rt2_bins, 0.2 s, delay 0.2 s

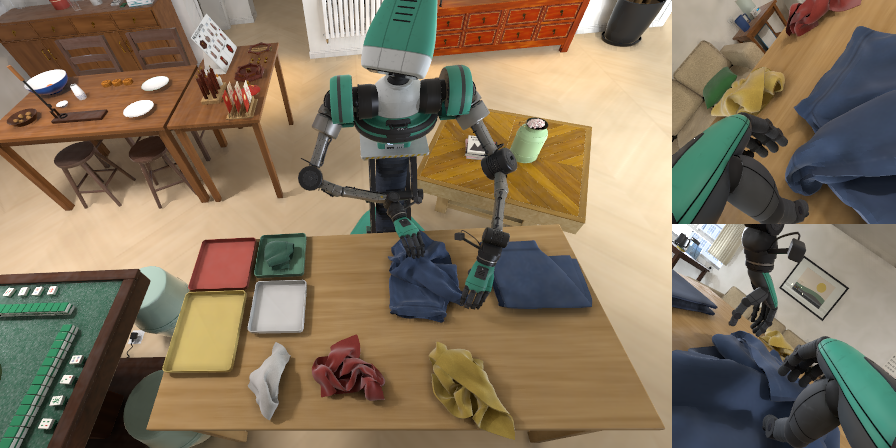R 460 49 48, 60 21 -77, 73 25 64, 50, tips 15 14 124, 21 79 126, 4 79 125, -13 80 122, -28 81 109. L 636 193 50, 4 -3 -100, -89 46 -5, 68, tips 15 -5 124, 21 -88 126, 4 -88 125, -12 -89 122, -28 -90 109. Base. Camera 1131 -152 1108, -61 -8 -79, -1 100 -9

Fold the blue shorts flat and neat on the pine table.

0 134 130 126 128 128 128 122 128 128 128 128 128 128 128 128 128 128 128 128 128 128 128 128 129 118 129 128 131 75 128 128 128 128 128 128 128 128 128 128 128 128 128 128 128 128 128 128
